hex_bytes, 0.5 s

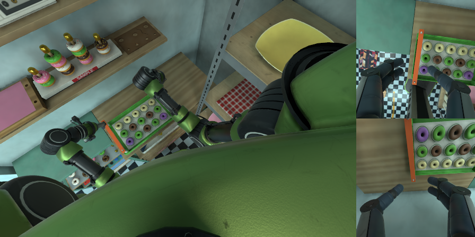R -126 715 441, -17 97 19, -74 0 -67, 49, tips 0 -34 145, 12 33 146, -12 33 146. L -420 716 178, -17 97 19, 74 0 67, 49, tips 0 34 145, 12 -33 147, -12 -33 147. Base. Camera 974, 0 94 33, 100 0 0

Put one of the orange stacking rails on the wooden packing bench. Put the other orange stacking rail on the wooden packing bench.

7FF7F68048008008009AC80080080080080080080080080080280A8008008008009B78008008008008008008008008007EB851778
